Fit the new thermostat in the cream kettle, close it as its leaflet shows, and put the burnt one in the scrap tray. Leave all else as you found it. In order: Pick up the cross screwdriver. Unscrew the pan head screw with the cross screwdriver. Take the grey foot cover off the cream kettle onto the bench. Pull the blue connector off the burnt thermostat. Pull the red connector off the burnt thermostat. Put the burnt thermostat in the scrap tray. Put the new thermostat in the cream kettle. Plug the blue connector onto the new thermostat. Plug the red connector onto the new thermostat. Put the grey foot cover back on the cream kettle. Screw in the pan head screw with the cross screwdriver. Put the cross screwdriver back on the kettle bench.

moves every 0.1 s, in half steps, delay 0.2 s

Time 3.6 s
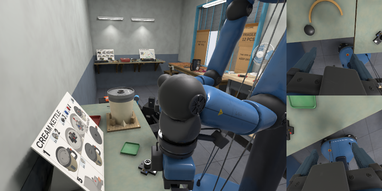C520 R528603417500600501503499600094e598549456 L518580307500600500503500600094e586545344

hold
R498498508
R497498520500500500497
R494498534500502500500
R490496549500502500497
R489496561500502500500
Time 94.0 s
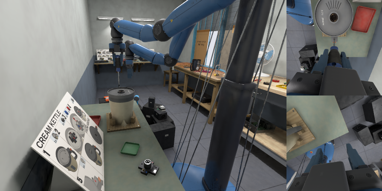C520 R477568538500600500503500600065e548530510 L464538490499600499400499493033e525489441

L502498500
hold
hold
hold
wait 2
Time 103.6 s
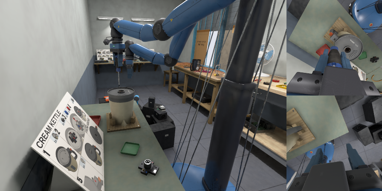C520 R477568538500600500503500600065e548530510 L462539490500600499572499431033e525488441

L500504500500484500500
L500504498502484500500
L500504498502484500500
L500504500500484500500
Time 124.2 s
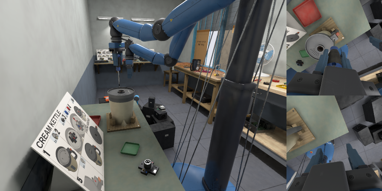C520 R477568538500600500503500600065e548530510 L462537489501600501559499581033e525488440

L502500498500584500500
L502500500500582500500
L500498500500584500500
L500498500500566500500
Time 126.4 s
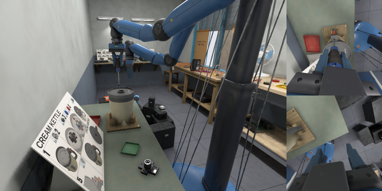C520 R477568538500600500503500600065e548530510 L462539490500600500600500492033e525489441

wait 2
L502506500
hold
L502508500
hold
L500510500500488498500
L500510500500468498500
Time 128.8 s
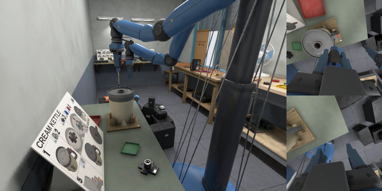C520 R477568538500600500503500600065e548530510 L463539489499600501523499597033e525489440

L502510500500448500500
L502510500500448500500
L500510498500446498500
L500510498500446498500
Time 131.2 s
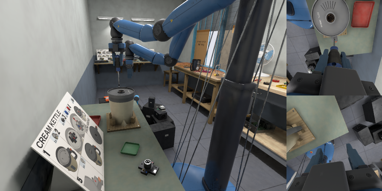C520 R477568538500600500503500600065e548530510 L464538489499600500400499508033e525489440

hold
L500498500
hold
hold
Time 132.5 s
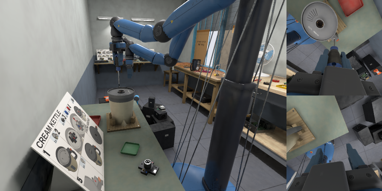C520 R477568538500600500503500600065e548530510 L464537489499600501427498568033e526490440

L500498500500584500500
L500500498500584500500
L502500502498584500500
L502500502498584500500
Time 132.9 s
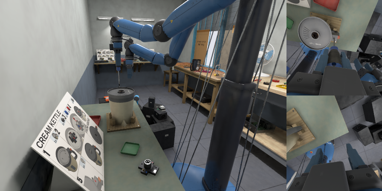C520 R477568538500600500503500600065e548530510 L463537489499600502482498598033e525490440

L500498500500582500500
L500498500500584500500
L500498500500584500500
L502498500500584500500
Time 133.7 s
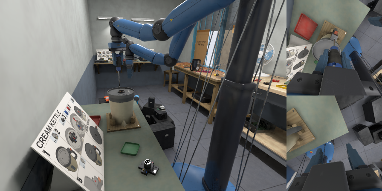C520 R477568538500600500503500600065e548530510 L463537489501600501589499545033e525488440

L500498500500564500500
L500500500500530500500
L500500500500508500500
hold
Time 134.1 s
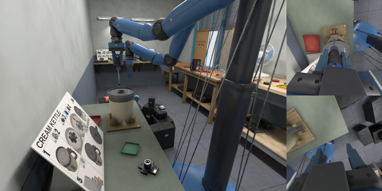C520 R477568538500600500503500600065e548530510 L462537490501600500599499489033e525488441

hold
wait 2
L502502498
L502504498
L500504500
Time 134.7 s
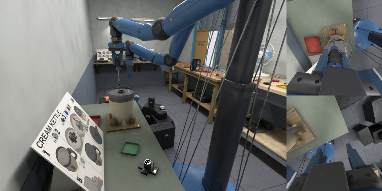C520 R477568538500600500503500600065e548530510 L462537490501600500599499485033e525488441

L500506500
L500506500
hold
L500504500
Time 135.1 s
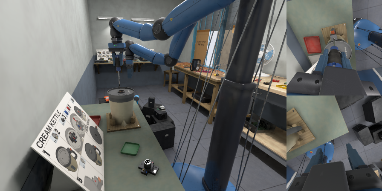C520 R477568538500600500503500600065e548530510 L462538490501600500599499485033e525488441

hold
L500506500
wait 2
L500500500
hold
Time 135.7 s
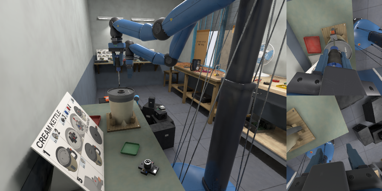C520 R477568538500600500503500600065e548530510 L462538490502600500599498485033e525488441

hold
hold
hold
hold
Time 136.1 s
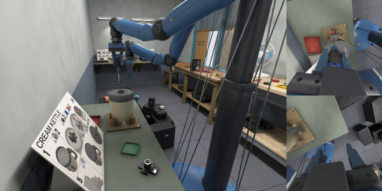C520 R477568538500600500503500600065e548530510 L462538490502600500599498485033e525488441

hold
L500502500
L500504500
L500504500500496500500
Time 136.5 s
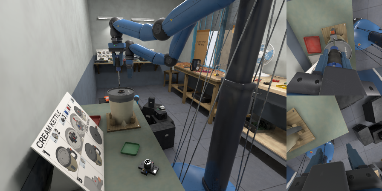C520 R477568538500600500503500600065e548530510 L462538490501600500599499485033e525488441

L500504500500490500500
L500502500500486500500
L500504500500484500500
L500504500500484500500
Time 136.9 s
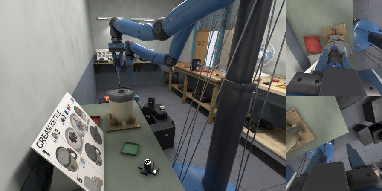C520 R477568538500600500503500600065e548530510 L462538490501600500599499489033e525488441

L500504500500484500500
L500502500500484500500
L500504500500484500500
L500504500500484500500
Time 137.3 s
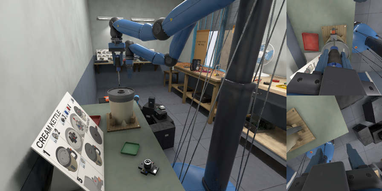C520 R477568538500600500503500600065e548530510 L462538490501600500600499501033e525488441

L500504500500484500500
L500502500500484500500
L500502500500484500500
L500504500500484500500
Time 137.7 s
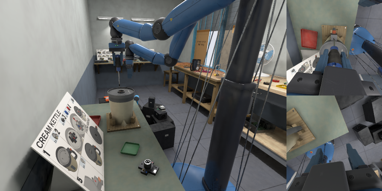C520 R477568538500600500503500600065e548530510 L462538490501600500599499513033e525488441

L500504500500484500500
L500504500500484500500
L500502500500484500500
L500502500500484500500
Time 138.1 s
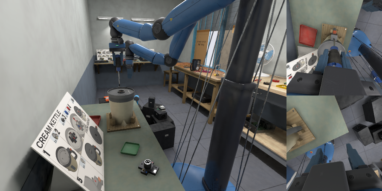C520 R477568538500600500503500600065e548530510 L462538490502600500597499525033e525488441

L500504500500484500500
L500504500500484500500
L500504500500484500500
L500502500500484500500
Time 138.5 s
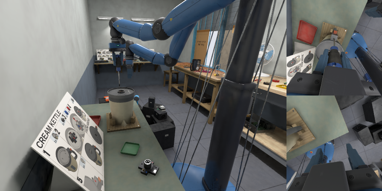C520 R477568538500600500503500600065e548530510 L462538489502600500593499537033e525488441

L500502500500484500500
L500504500500484500500
L500504500500484500500
L500504500500484500500
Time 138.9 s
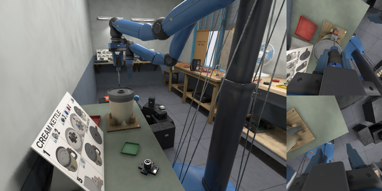C520 R477568538500600500503500600065e548530510 L462538489501600500588499548033e525488441

L500502500500484500500
L500504500500484500500
L500504500500484500500
L500504500500484500500
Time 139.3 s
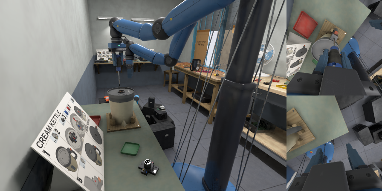C520 R477568538500600500503500600065e548530510 L462538489501600500581499558033e525487441

L500502500500484500500
L500504500500484500500
L500504500500484500500
L500504500500484500500
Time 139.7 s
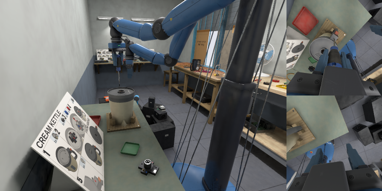C520 R477568538500600500503500600065e548530510 L462538489501600500574499567033e525487441

L500502500500484500500
L500504498500484500500
L500504500500484500500
L500504498500484500500
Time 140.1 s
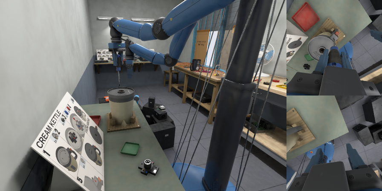C520 R477568538500600500503500600065e548530510 L462538489501600501565499576033e524487441

L500502498500484500500
L500502498500484500500
L500504498500484500500
L500504498500484500500
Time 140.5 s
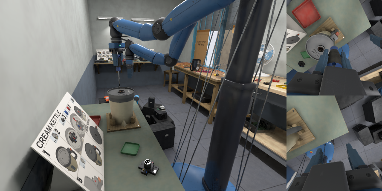C520 R477568538500600500503500600065e548530510 L463538489501600501555498583033e525488440

L500504498500484500500
L500502498500484500500
L500502502498484500500
L500504502498484500500
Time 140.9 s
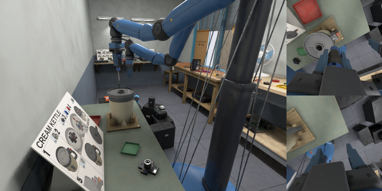C520 R477568538500600500503500600065e548530510 L463538489501600502546498589033e525488440

L500504498500484500500
L500502498500484500500
L500502498500484500500
L500504498500484500500
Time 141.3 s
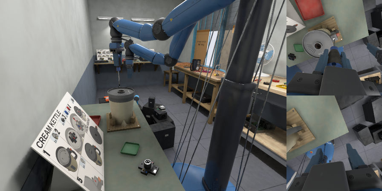C520 R477568538500600500503500600065e548530510 L463538489501600501533499594033e525488440

L500504498500484500500
L500502500498484500500
L500502500498484500500
L502502498500484500500
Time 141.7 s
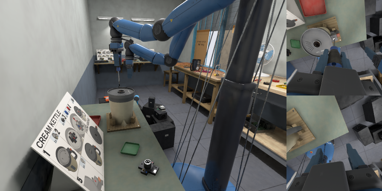C520 R477568538500600500503500600065e548530510 L463538489500600502522498598033e525489440

L502504498500484500500
L502502498500484500500
L502502502498484500500
L498502502498484498500
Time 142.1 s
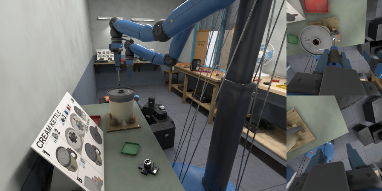C520 R477568538500600500503500600065e548530510 L463538489500600502509498600033e525489440

L498504498500484498500
L502504498500484500500
L502502498500484500500
L502502498500488500500
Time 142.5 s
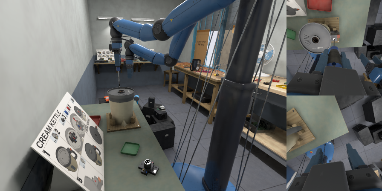C520 R477568538500600500502500600065e548530510 L463538489500600501497499600033e525489440

hold
hold
hold
L500504500
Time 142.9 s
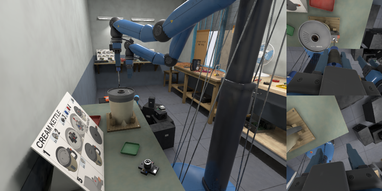C520 R477568538500600500503500600065e548530510 L463538489499600502489498599033e525490440

hold
hold
hold
hold
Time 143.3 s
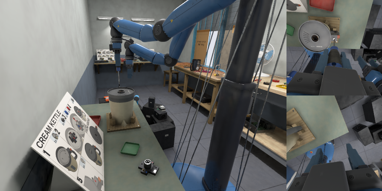C520 R477568538500600500503500600065e548530510 L463538489499600502489498599033e525489440

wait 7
L502506498
hold
hold
L498506500498496498500
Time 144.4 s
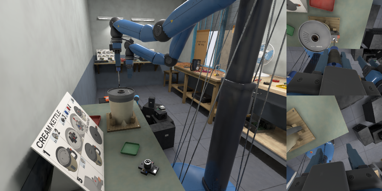C520 R477568538500600500503500600065e548530510 L463538489499600502489498599033e525490440

L498506500498478498500
L502508498500458500500
L502508498500448500500
L500506498500448498500
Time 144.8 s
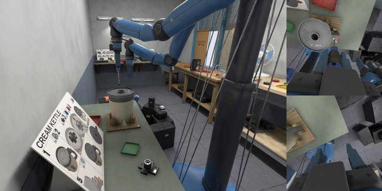C520 R477568538500600500503500600065e548530510 L463538489500600501477499597033e525489440

L500506498500448498500
L500506500498446498500
L502506500498446500500
L502508498500448500500
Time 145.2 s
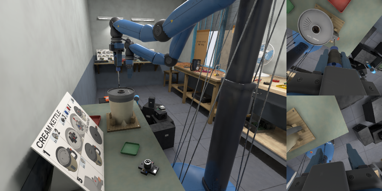C520 R477568538500600500503500600065e548530510 L463538489499600502441498581033e525490440

L500508498500448498500
L500506498500446498500
L500506498500446498500
L500506502498448498500
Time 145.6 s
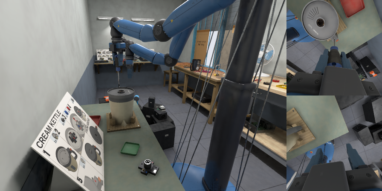C520 R477568538500600500503500600065e548530510 L463538489499600501414498551033e525489440

L504508502498448500500
L504508498500446500500
L500506498500446498500
L500504498500452498500
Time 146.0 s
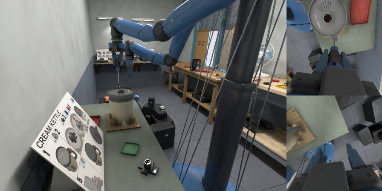C520 R477568538500600500502500600065e548530510 L463538490498600500401498514033e526489440

L500500498500474498500
L500498500500496498500
L502498500500506500500
L502498500500508500500
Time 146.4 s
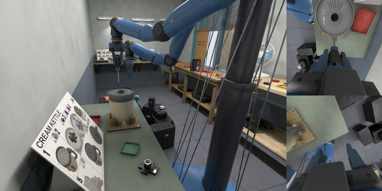C520 R477568538500600500503500600065e548530510 L463538489499600500401499487033e525489440

L502496500500506500500
L500494500
L500494500
L500494500
